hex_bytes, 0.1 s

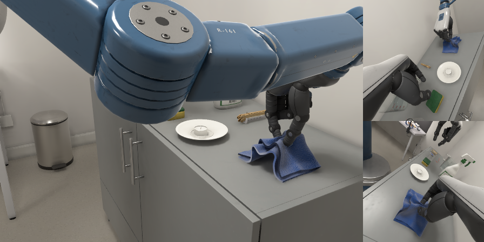R 239 337 740, 0 100 1, -49 -1 87, 0, tips 22 53 175, 23 84 177, 9 64 89, -14 61 79, -31 60 72. L -35 203 1024, 0 100 1, -100 0 6, 18, tips 21 -39 177, 22 -93 178, 9 -62 106, -14 -57 94, -30 -55 84. Camera 412, 0 37 93, 100 0 0

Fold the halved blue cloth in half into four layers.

7FA79076E800800800FFF800800800800800800800800800800800800800800800800800800800800800DE4800800800800800800800800800800800800800800800
